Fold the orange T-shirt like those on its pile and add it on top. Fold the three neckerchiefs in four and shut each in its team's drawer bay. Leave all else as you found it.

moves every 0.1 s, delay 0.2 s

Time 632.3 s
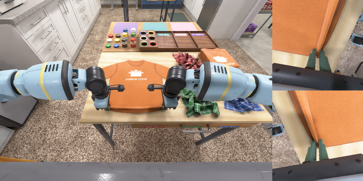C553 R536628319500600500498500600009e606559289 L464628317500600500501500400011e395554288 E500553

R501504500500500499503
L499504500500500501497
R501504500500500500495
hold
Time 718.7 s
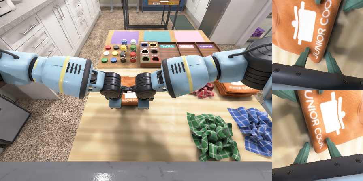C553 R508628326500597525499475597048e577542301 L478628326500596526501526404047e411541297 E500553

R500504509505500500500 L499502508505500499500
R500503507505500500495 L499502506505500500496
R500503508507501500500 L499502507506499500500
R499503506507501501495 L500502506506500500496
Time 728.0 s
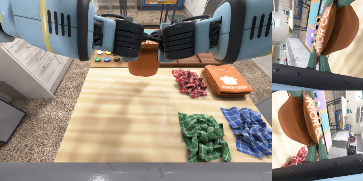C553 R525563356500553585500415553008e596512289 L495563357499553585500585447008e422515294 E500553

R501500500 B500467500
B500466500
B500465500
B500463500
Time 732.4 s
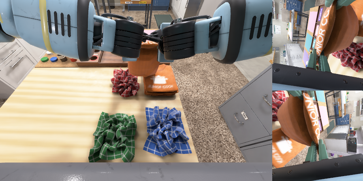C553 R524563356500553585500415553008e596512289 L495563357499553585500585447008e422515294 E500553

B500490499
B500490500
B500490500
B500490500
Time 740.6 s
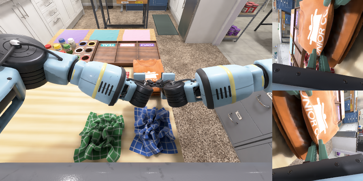C553 R534610348499557582499418557008e601541293 L504609347499557582501582443008e436543300 E500553

R501502492502500500500 L501501492502500500500
R501501495 L500501495
L500500498501500500500
hold
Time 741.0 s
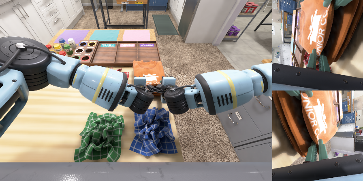C553 R534610344498554584499416554008e602542292 L504610344499555584501584445008e436544300 E500553

L500500500
R500500500500500500505 L500500500500500500514
R500499501 L500498501
R500497502501500500508 L500498502
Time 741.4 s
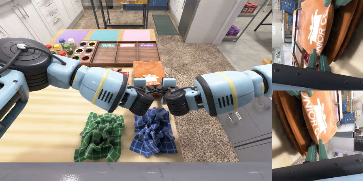C553 R534610344498555584499416555008e602542292 L504610344499554584501584446010e436544300 E500553

R500495503 L500497502500500500496
R500495502501500500509 L500496502501500500505
R500496501 L500497502
R500498500500500500509 L500497502501500500512
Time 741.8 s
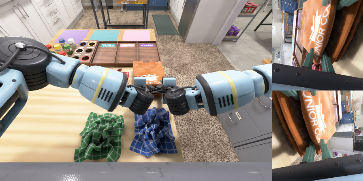C553 R534609345498554584499416554024e602542292 L504609344499554584501584446018e436543300 E500553

L500497501
R500500500 L500499500
R500499499 L500499499
R499500496 L500499496
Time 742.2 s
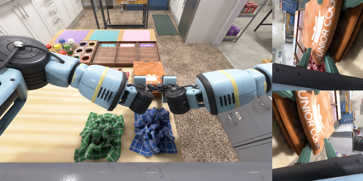C553 R534608345498553585499415553036e602541292 L504608345499553585501585447037e436543300 E500553

R499500492 L500500492
R500501489500500500500 L500501489
R501501486e500500501 L500501486e504498500
R500501484 L500500483
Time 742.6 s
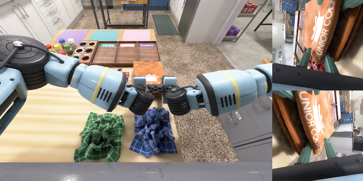C553 R534608343498553585499415553036e603542292 L504607343499553585501585447037e436543300 E500553

R500500482 L499499482
R500498482 L499499483
R501499482 L500500482
R501498482 L500500481
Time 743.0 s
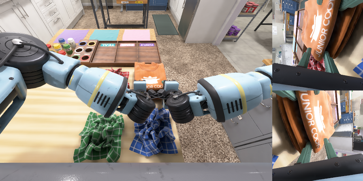C553 R534606335498553585499415553036e603541292 L503606335499553585501585447037e437542300 E500553

R501495482498500500500e500495499 L496497481498500500500
R501491482495500500500 L490492481495500501500
R503484482494501500500 L480484481494499500500
R505478480494500500500 L473478480493499500500
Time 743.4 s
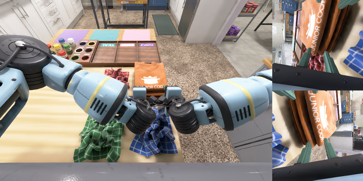C553 R534605327498555584499416555036e604540291 L502606327499555584501584445037e435541300 E500553

R506472478494500500500 L468471480494500500500e465475495
R506473479494500499500e509477492 L468470480495500500500e466474492
R503483488496500499500 L480481487496500500500
L493493496
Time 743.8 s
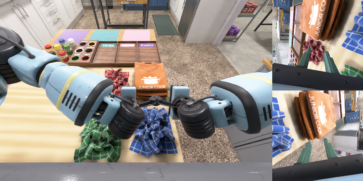C553 R537595318498563578499422563036e609532287 L490595317499562578501578438037e421531298 E500553

hold
hold
hold
hold
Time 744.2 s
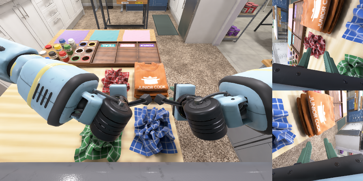C553 R537593317499564576499424564036e609531287 L487593315499565576501576436037e419531297 E500553

R500500500 B500502500
B500506500
B500513500
B499520501
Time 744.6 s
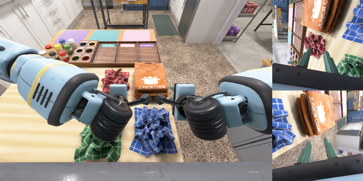C553 R537593317499564577499423564036e608531287 L487593316499564576501576436037e418531297 E500553

B499526501
B499529501
B499532501
B499533501
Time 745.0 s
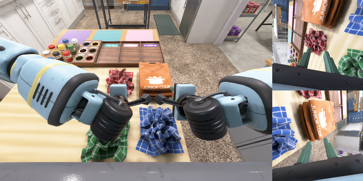C553 R537593317499564577499423564036e609531288 L487593316499564576501577436037e419531297 E500553

B499533501
B499531501
B499528501
B499523501
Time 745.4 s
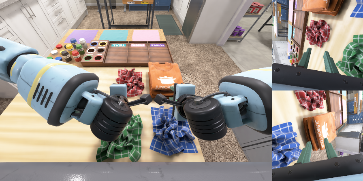C553 R537593317499564577499423564036e608531287 L487593316499564576501576436037e418531297 E500553

B500517501
B500511501
hold
hold
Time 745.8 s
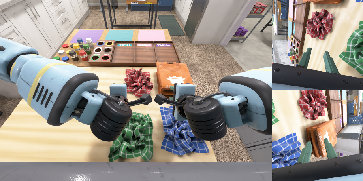C553 R537593317499564577499423564036e609531288 L487593316499564577501577436037e419531297 E500553

hold
R497503504494500500500 L500504505494500500500 B500501500
R491506509488500500500 L499507510488500500500
R489508511486500500500 L499509514486500500500
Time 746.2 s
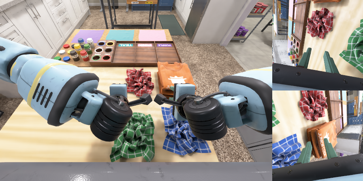C553 R537593317499565576499424565036e609531288 L487593316499565576501576435037e417531297 E500553

R491509512485500500500 L501510515485500500500
R491510513485500500500 L503510516485500500500
R489510514486500500496 L503511518486501500496
R487511515486500500500 L502512518486501500500
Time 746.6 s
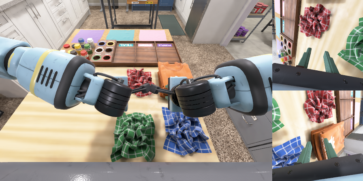C553 R533597322500580560499440580036e606529289 L487597322499580560501560420037e414532296 E500553

R487511516486500500500 L502512517486500500500
R487512517486500500500e482501509 L503512518486500500500e505505502
R487512517486500501500 L502513518486500500500e508506503
R487511517486501501500 L501511517486500499500e509508503
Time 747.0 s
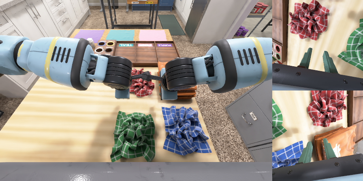C553 R528602329500591541498459591032e599530293 L488602330499591541501541409033e415535297 E500553

R488511516486501500500 L502511516486500500500
R489509516487500500500 L502509517487500500500
R491511512486500500496 L501511514486501500496
R491507511486500500500 L501508513486500500500
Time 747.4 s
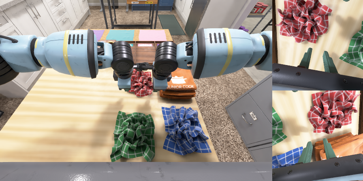C553 R522607336500598521499479598032e590535297 L489608337499598521501521402033e420539298 E500553

R492506510487500500500 L501506511487500500500
R496504506492500500500 L500503506492500500500
R499501502
hold
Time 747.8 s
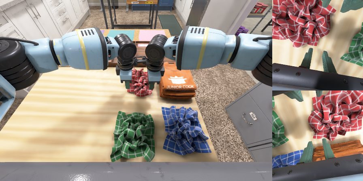C553 R518610341500600501499499600028e581539300 L489611343500600500501500400029e427544299 E500553

L500500500
hold
hold
hold
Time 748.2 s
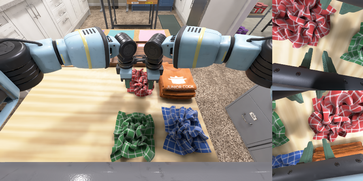C553 R518610341500600500499500600028e581539300 L489611343500600500501500400029e427544300 E500553

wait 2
B501500500
B510501500
B524502499
B538504499
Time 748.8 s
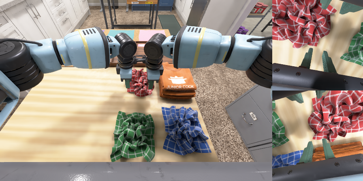C553 R518610341500600500499500600028e581539301 L489611343500600500501500400029e427544301 E500553

B544505499
B541504499
B528503499
B511501499
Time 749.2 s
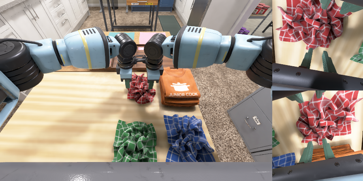C553 R518611341500600500499500600028e581539301 L489611343500600500501500400029e427544301 E500553

hold
hold
hold
hold
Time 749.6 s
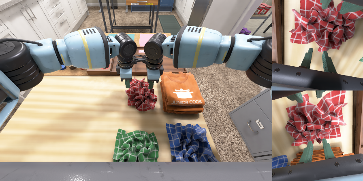C553 R518610341500600500499500600028e581539300 L489611343500600500501500400029e427544300 E500553

hold
hold
R500500501 L500500501
R503501510 L499501512
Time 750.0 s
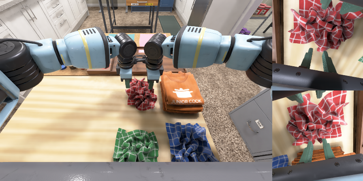C553 R518610341500600500499500600028e581539300 L490611343500600500501500400029e427544299 E500553

R505501520 L497501523
R505501523 L497502526
R505501521500500500505 L498504523501500500505
R505501518 L499504520
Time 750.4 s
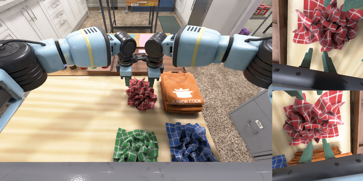C553 R520611347500600500499500600028e579541300 L489611349500600500501500400029e432545300 E500553

R504502515 L500504517
R502505513501499500497 L501505514500499500497
R502508512 L501508512
R502513510 L501511510
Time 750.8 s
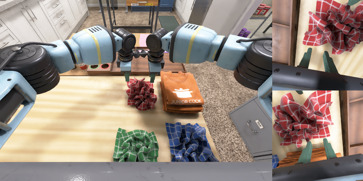C553 R521611354500600500499500600033e575543301 L488613358500600500501500400033e439548300 E500553

R502517509 L500514509
R502520507 L499517507
R501521503e493509500 L499519504
R501514501 L500512502
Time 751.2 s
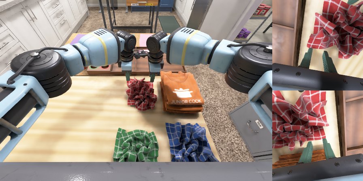C553 R522616358500600500499500600030e572547301 L488617362500600500502500400031e444551300 E500553

hold
hold
hold
R500506501 L500506502
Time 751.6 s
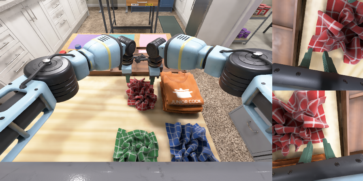C553 R522623359500600500499500600030e570550301 L488623363500600500502500400031e447554299 E500553

R500513501 L499512504
R501516501 L499515503
R501513501 L499513502
R500509500 L499510501
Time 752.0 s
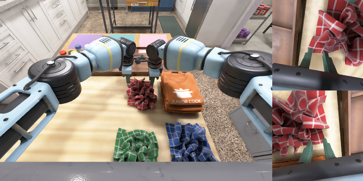C553 R523626359500600500499500600030e569552301 L488626364500600500502500400031e451557298 E500553

R500505501 L500506501
L500505501
hold
R500505500500501500496 L500505501500500500495
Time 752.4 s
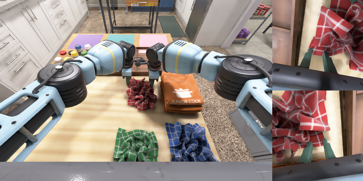C553 R523629360500600501499499600030e568554301 L488629365500600500502500400031e453558298 E500553

hold
R500505501500500500500
hold
R500505501500500500495 L499505500500500500496
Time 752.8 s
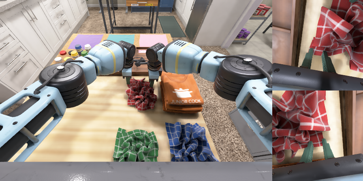C553 R523629360500600500499500600026e568554301 L488629365500600500501500400026e454558298 E500553

hold
L499505500500500500497
hold
R500505500500500500495 L500505501500500500497
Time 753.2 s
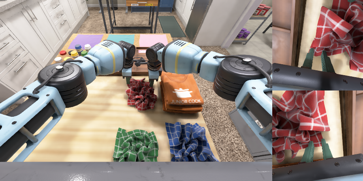C553 R523629360500600500499500600022e568554301 L488629365500600500501500400020e453558298 E500553

hold
hold
hold
R500505501500500500495 L499505500500500500496
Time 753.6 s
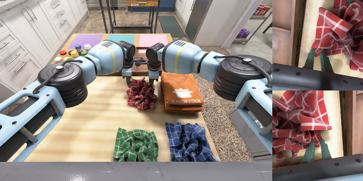C553 R523629360500600500499500600018e568554301 L488629365500600501501501400017e453558298 E500553

hold
L499505500500500500497
R501505500
R501505500500500500496 L500505501499500500497
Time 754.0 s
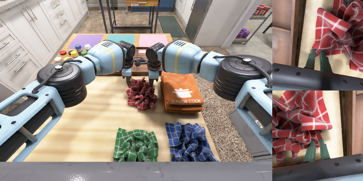C553 R522629360500600500499500600014e568554301 L488629365500600501501501400011e452558298 E500553

hold
R501505501500500500497 L500505500
L500505500500500500503
L500505500500500500497
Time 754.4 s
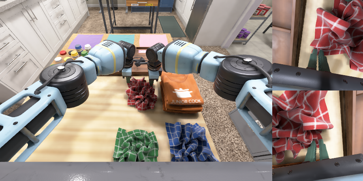C553 R523629360500600501499499600005e568554301 L488629365500600500501500400007e454558298 E500553

L500505500500500500497
hold
L499505500500500500505
R501505500500500500495 L499505500500500500495
